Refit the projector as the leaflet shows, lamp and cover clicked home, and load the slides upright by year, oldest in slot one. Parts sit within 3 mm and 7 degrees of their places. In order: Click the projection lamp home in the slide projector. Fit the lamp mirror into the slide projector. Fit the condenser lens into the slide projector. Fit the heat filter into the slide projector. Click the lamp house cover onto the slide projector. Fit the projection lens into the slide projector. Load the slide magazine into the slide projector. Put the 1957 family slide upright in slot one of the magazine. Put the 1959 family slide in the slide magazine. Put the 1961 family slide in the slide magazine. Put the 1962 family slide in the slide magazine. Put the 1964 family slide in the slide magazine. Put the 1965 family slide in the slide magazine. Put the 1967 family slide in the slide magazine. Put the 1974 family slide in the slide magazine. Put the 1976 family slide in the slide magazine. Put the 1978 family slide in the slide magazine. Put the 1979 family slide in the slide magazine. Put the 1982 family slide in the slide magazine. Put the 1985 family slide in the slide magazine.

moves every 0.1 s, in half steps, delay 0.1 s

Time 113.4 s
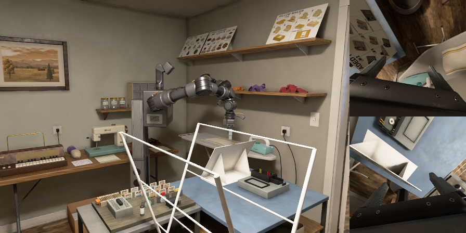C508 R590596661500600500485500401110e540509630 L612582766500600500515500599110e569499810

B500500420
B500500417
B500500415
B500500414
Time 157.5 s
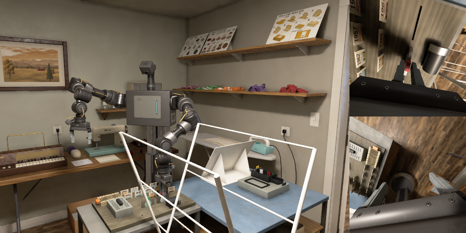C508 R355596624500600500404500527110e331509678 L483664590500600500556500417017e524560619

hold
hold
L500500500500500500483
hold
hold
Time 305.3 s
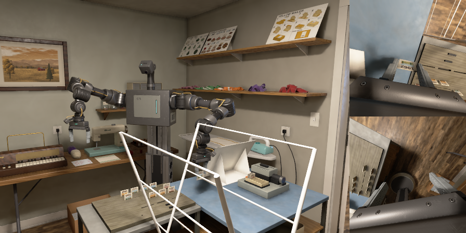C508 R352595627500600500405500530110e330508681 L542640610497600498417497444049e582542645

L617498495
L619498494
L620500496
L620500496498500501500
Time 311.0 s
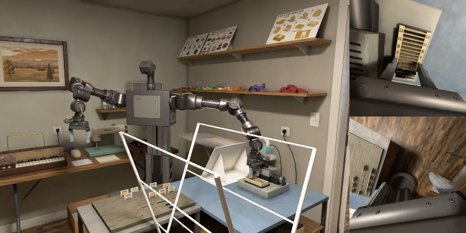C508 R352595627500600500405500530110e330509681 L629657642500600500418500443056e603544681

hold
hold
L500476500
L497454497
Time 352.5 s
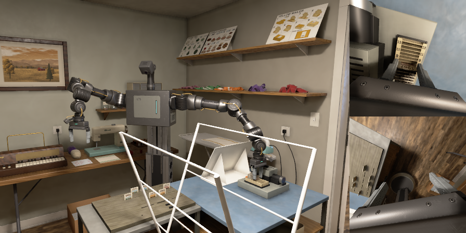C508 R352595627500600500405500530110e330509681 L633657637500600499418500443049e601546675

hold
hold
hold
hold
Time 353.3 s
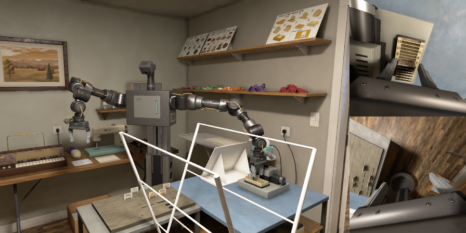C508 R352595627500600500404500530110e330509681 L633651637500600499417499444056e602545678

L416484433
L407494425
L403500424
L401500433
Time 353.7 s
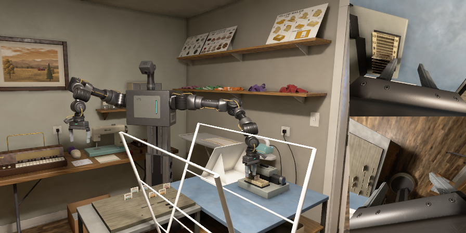C508 R352595627500600500405500530110e330509681 L616648624500600499417500444056e601544675

L395500441
L392500450
L387500462
L383500471502500501500e476498459
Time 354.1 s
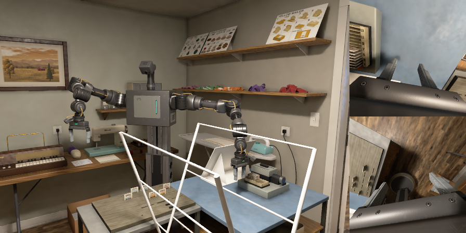C508 R352595627500600500405500530110e330509681 L595648613500600499417500444056e597545665

L380500483
L381498491
L382500503
L381500506
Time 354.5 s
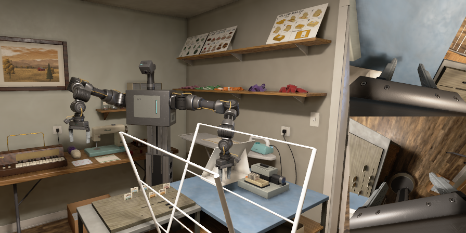C508 R352595627500600500405500530110e330509681 L572648610500600500417500444056e592545658

L379500508e465502452
L378500504e457506446
L380498504500502500500e453508445
L379500506e446514443
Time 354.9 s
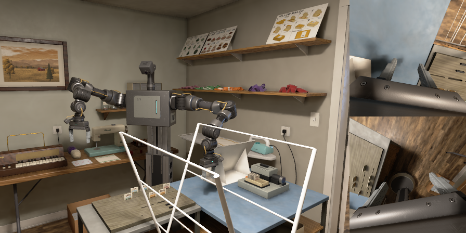C508 R352595627500600500405500530110e330509681 L548648611500600500417500444056e585546649

L379500506e436510437
L379500506
L381498506
L381498506
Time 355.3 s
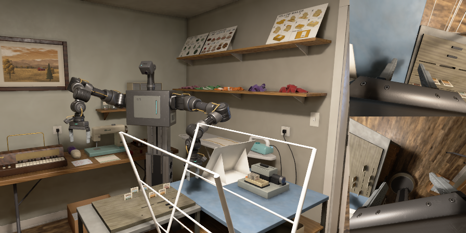C508 R352595627500600500405500530110e330509681 L524648612500600500417500445056e573549637

L379500506
L378500504
L379500506e398508451
L381500506
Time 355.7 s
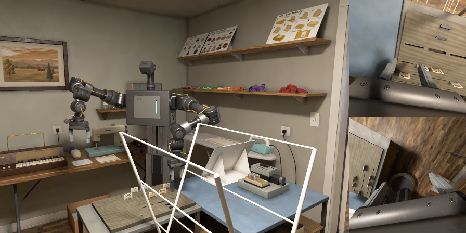C508 R352595627500600500405500530110e330509681 L497648614500600500417500444056e550552624

L381500506
L381500507
L381500506
L381500506
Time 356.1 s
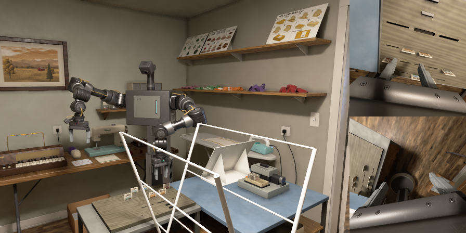C508 R352595627500600500405500530110e330509681 L473648615500600500417500445056e528555618

L381500506e385502490
L381500506501500502500
L387506504
L395516505
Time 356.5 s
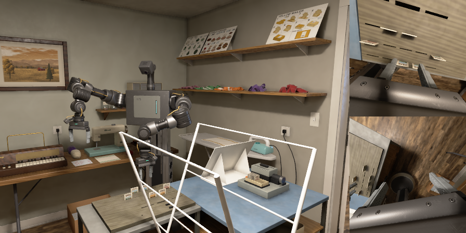C508 R352595627500600500405500530110e330509681 L452649616500600501417500444056e510555617

L422534504
L449548502
L478552502
L492542500
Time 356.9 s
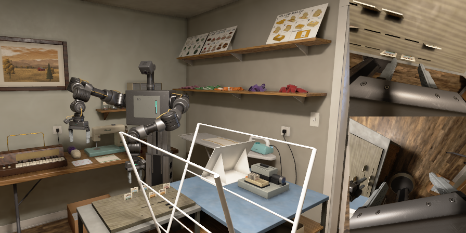C508 R352595627500600500405500530110e330509681 L437657618500600501417500445056e492562621

L502526499
hold
L500500500
hold
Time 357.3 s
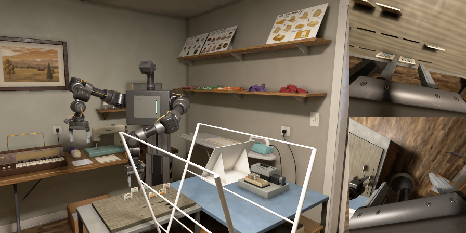C508 R352595627500600500404500530110e330509681 L437660617499600501417500445056e492564621

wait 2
L502520499
L504540499499500498500
L502548501
L500536500
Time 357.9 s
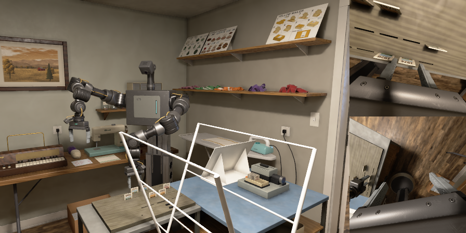C508 R352595627500600500405500530110e330509681 L437665617500600500417500445056e490568623

L500522500
hold
hold
hold
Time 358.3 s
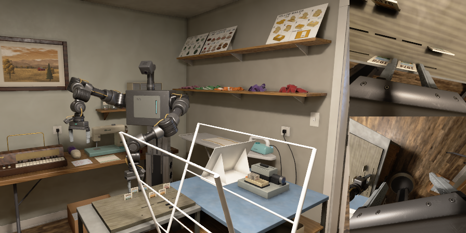C508 R352595627500600500405500530110e330509681 L437669617500600500417500445056e489570624

hold
L500500500500500500490
hold
hold
hold
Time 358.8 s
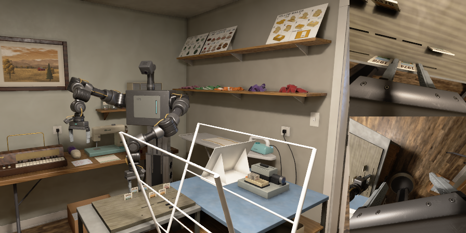C508 R352595627500600500405500530110e330509681 L437669617500600500417500445049e490570623

hold
L500500500500500500496
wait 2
L500476500
L500450500
L500418500
L504400501e519430478
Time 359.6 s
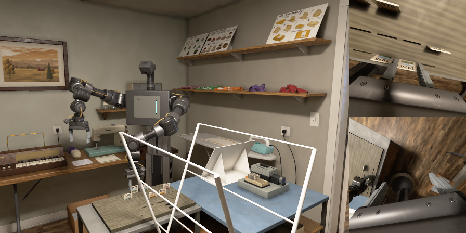C508 R352595627500600500405500530110e330509681 L437663617500600500417500445049e491565621

L520390498e526404474
L543402498e547408476
L577432499
L603464497
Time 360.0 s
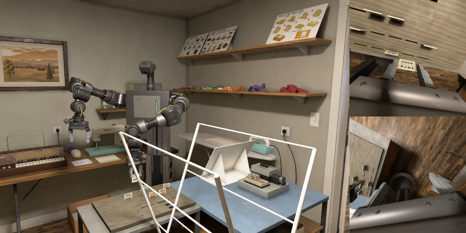C508 R352595627500600500405500530110e330509681 L441645617500600499417500445049e496551617

L619488494501500502500
L622496491
L619500493
L617500495
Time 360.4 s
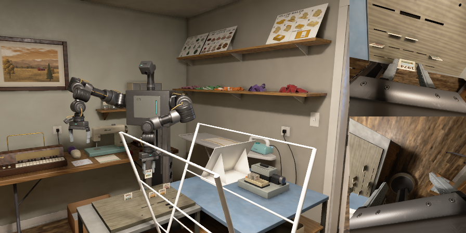C508 R353595627500600500404500530110e330509681 L466640615499600499417499445049e525547616

L617500495500500500500e613490523
L617500495e611490530
L619500494e609490537
L619500494e611490545
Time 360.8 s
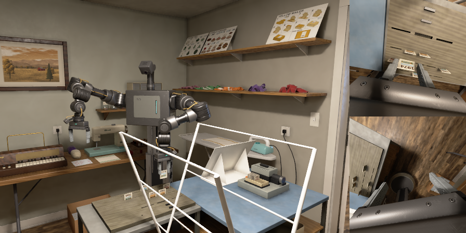C508 R352595627500600500405500530110e330509681 L489640614499600499417498445049e547545622

L619500494498498501500e602490549
L617500495
L615498494
L617502495500500500500
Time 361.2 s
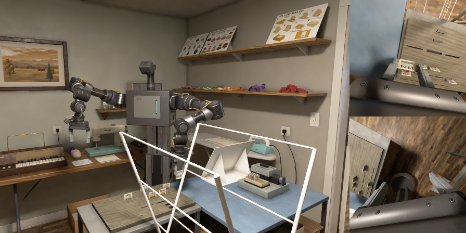C508 R352595627500600500404500530110e330509681 L510640612498600499417498444049e563544629

L619500494
L619500494499500502500
L619500493
L619500493
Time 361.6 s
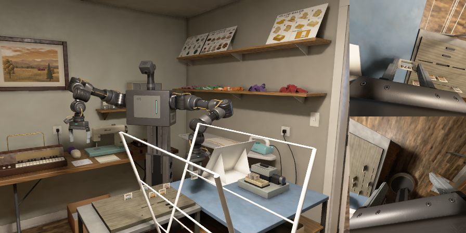C508 R352595627500600500405500530110e330509681 L536640611497600498417496444049e583543646

L617498493
L617498493
L615500494498500501500
L617500495
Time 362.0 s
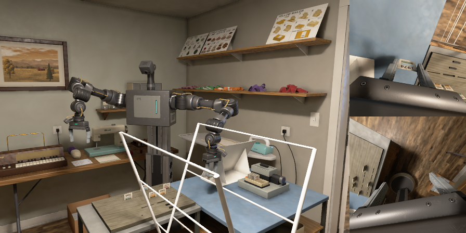C508 R352595627500600500405500530110e330509681 L557640609496600498417496444049e590543655

L618500497
L618500499
L619500507498498501500
L615500516
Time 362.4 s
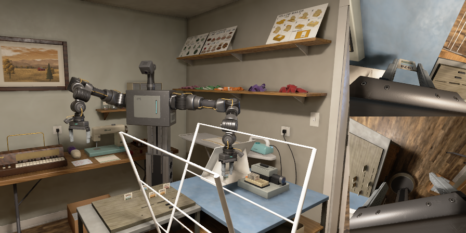C508 R352595627500600500405500530110e330509681 L580640608496600498417495444049e595543663

L615500531
L612500540
L607500552500500500500
L600498558
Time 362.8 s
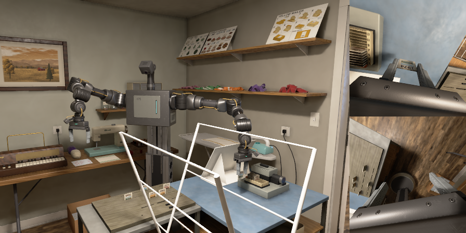C508 R352595627500600500404500530110e330509681 L603640613495600497418494444049e599543669

L596498566498500501500
L593500569
L587500570
L576504561
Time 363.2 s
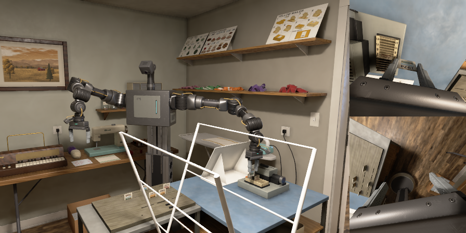C508 R352595627500600500404500530110e330509681 L623640625494600496417493444049e602542677

L554522543500500500500
L533540526
L512546511500500500500
L501538504
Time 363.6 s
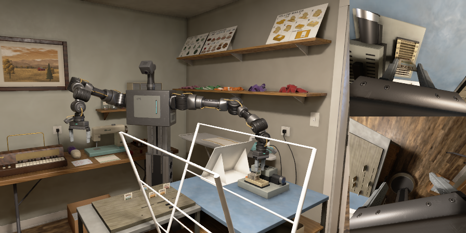C508 R352595627500600500405500530110e330509681 L635646635494600496417493444049e602544678

L499522502
hold
hold
hold
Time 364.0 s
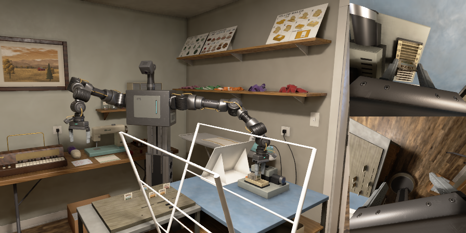C508 R352595627500600500405500530110e330509681 L635650635494600496418493444049e602545677

hold
hold
L498504499
L498508501
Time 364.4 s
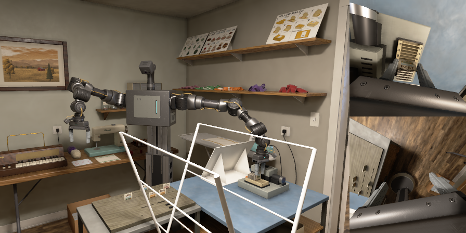C508 R352595627500600500405500530110e330509681 L635650635494600496418493444049e602545677

L499510502
L502508501500498500500
L502506501
L500506500501500498500
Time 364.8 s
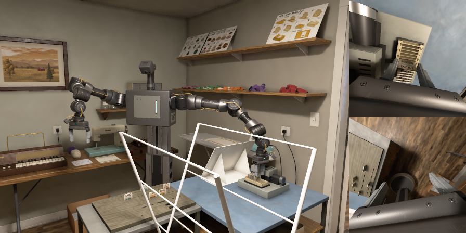C508 R352595627500600500405500530110e330509681 L635652635494600496418493443049e602546676

L498506501
L498504499503500497500
L498504501503500497500
L498504499503500495500
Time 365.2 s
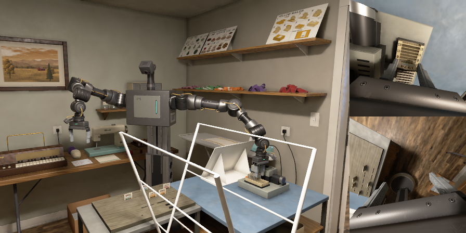C508 R352595627500600500405500530110e330509681 L635653635496600498418495443049e601546675

L499504498503500495500
L498504499
L498504501503500497500
L498506501
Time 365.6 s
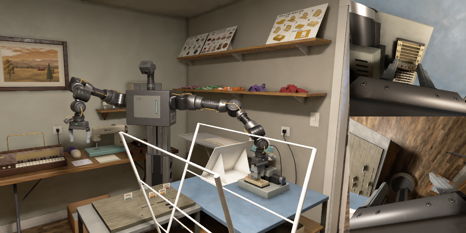C508 R352595627500600500405500530110e330509681 L635654635498600499418498443049e601546674

L499508498501500498500
L500510500
L500512500
L500512500
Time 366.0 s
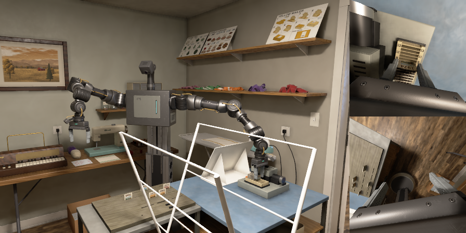C508 R352595627500600500405500530110e330509681 L635655635500600500418500443049e600547673

hold
L501502502
hold
hold
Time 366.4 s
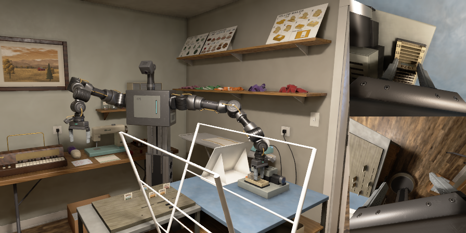C508 R352595627500600500405500530110e330509681 L635657635500600500418500443049e600548672

hold
L500500500500500500510
L500500500500500500507
hold
hold
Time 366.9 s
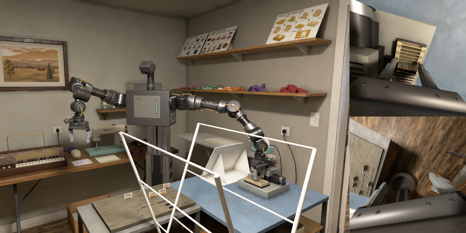C508 R352595627500600500405500530110e330509681 L635657635499600500418500443056e600548672

hold
hold
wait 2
L498474501
L493452496
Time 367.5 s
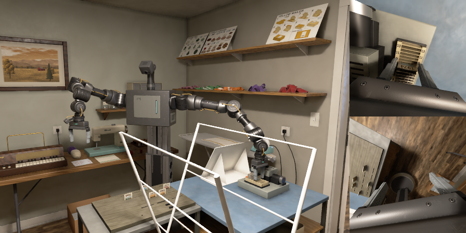C508 R352595627500600500405500530110e330509681 L635657635500600500418500443056e600548672

L463450480
L427468463
L402486449
L394496445
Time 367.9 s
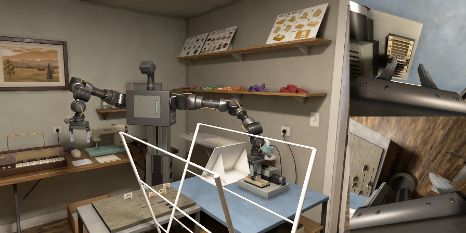C508 R352595627500600500405500530110e330509681 L625648631500600500418500443056e602544676

L389500447
L388500453
L382500461
L380500468
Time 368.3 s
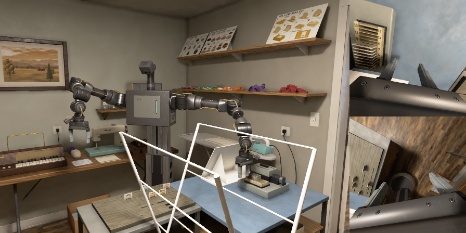C508 R352595627500600500405500530110e330509681 L603648621500600500418500443056e600544672

L380500475
L379500479
L378500483500502500500e476506453
L378500483e470502446
